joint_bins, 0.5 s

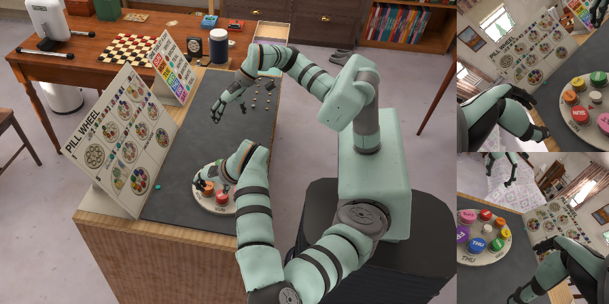R joints 94 67 -36 119 120 -105 68, 503 -123 170, 0 0 -100, 79 62 0, 81, tips 13 -11 103, 18 88 104, 3 89 105. L joints 108 84 -56 131 116 -98 104, 481 165 161, -1 -13 -99, -100 6 1, 45, tips 13 -11 105, 18 -69 106, 3 -68 105. Torso joints 113. Camera 325 713 881, 15 -68 -72, -98 -22 1

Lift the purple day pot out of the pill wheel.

128 128 128 128 128 128 128 255 128 128 128 128 128 128 128 128 128 142 70 104 154 93 124 221 144 128 128 128 128 128 128 128 128 128 128
